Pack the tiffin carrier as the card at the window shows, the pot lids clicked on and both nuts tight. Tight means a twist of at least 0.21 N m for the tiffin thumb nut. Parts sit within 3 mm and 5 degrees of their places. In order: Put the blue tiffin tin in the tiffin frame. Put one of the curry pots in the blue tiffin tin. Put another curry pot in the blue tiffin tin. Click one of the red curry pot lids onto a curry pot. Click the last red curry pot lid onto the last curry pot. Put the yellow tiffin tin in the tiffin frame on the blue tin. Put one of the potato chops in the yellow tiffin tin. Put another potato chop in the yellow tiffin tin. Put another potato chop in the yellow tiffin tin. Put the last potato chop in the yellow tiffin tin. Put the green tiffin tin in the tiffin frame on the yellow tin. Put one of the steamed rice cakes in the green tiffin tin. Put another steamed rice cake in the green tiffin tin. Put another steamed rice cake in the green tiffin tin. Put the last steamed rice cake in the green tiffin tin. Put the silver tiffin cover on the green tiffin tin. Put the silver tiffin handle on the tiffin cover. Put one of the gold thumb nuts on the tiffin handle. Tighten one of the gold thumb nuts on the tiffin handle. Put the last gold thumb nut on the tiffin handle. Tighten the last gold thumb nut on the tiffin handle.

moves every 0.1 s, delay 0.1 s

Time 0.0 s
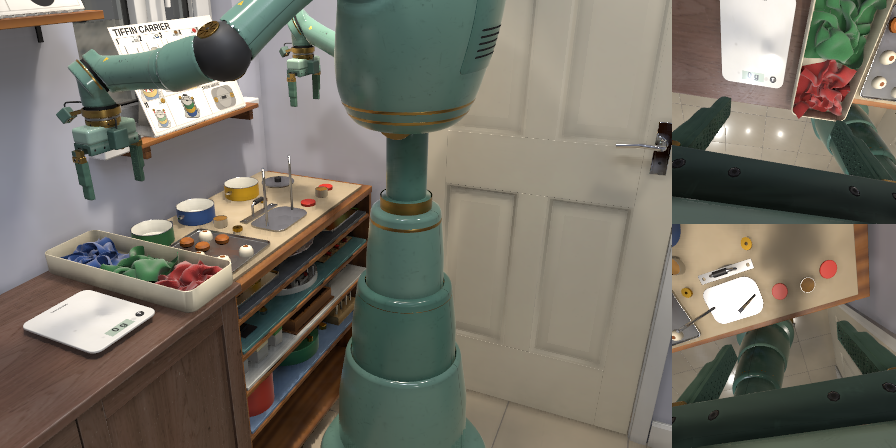C524 R474596695500600500552500586110e525556646 L389600520500600500552500586110e453532491

hold
R501500500
R502501502502498499500
R505502505504494497500
R509504509507489494500 L501499500
R512505512510485492500e505503498
R514505516512480490500e505504496
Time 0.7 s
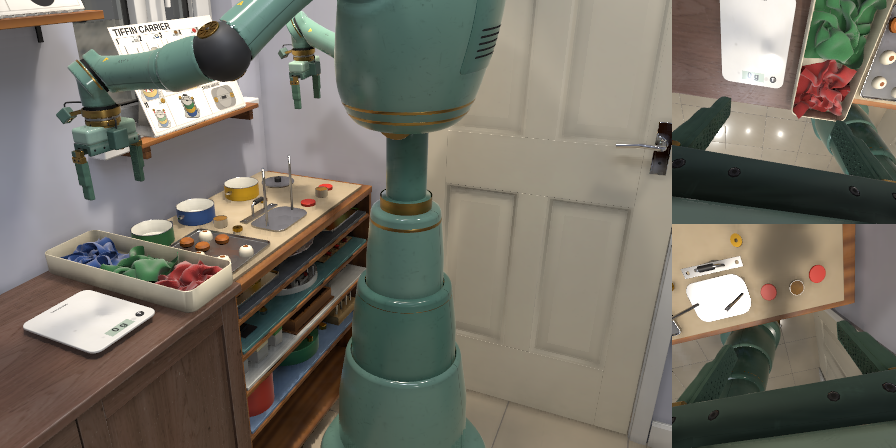C524 R476598698505600508542491590110e526556646 L389600520500600500552500586110e453532491

R516503519514476487500e507504496
R517501522516472483500e510506497
R517498524518467479500e511506497
R516495526518463474500e513507496
R511489526519460469500e514507496
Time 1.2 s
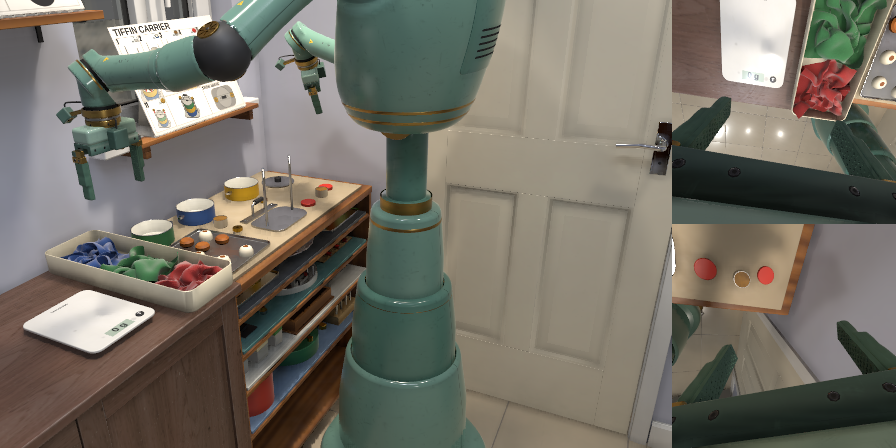C524 R484598709520589542487460591110e530559644 L389600520500600500552500586110e453532491

R506484524520457464500e516508495
R498480520521454459500e519508494
R489475514522452453500e521508494
R479473504524452447500e522508493
R467471493527451441500e523508493
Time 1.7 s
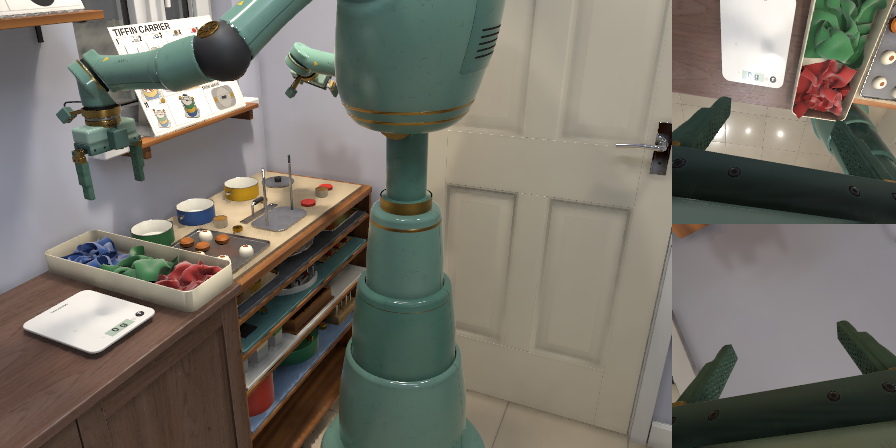C524 R482588719516547587406479528110e539563642 L389600520500600500552500586110e453532491

R455473478531451438500e524507493
R445477461536452436500e525506493
R440484447539455440500e523505495
R439490436541457445500e520504497
R443496431542459453500e517503499
